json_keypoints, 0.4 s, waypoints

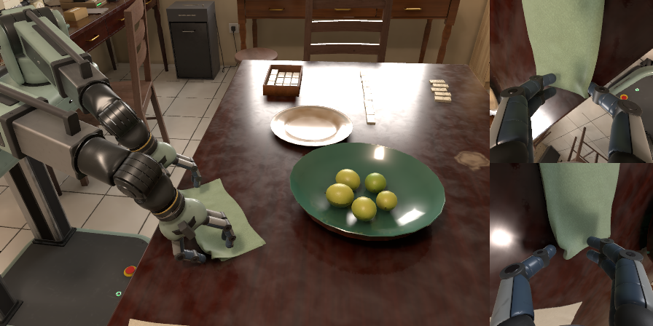R 645 -266 31, 36 24 -90, 75 50 44, 46, tips 0 -32 145, 12 31 147, -12 31 147. L 525 -84 29, 36 24 -90, -75 -49 -44, 45, tips 0 31 145, 12 -31 147, -12 -31 147. Camera 837 -791 629, -17 80 -58, 98 18 -5
{"right": {"points": [601.8, -294.5, 138.8, 620.5, -282.1, 16.3, 670.2, -249.1, 45.2], "thumb": [0.0, -32.3, 145.2], "index": [11.5, 31.1, 146.6], "middle": [-11.5, 31.2, 146.6]}, "left": {"points": [481.7, -113.1, 137.4, 501.0, -100.2, 15.4, 549.6, -68.2, 43.5], "thumb": [0.0, 30.8, 145.2], "index": [11.5, -30.6, 146.8], "middle": [-11.5, -31.1, 146.7]}}

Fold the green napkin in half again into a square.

{"right": {"points": [575.6, -301.4, 176.4, 593.9, -295.6, 53.3, 638.7, -253.6, 80.2], "thumb": [0.0, -32.9, 145.4], "index": [11.5, 31.0, 146.8], "middle": [-11.5, 32.0, 146.7]}, "left": {"points": [481.0, -122.8, 174.8, 496.6, -118.2, 51.1, 542.8, -74.8, 77.6], "thumb": [0.0, 33.9, 145.7], "index": [11.5, -31.7, 146.6], "middle": [-11.5, -31.8, 146.9]}}
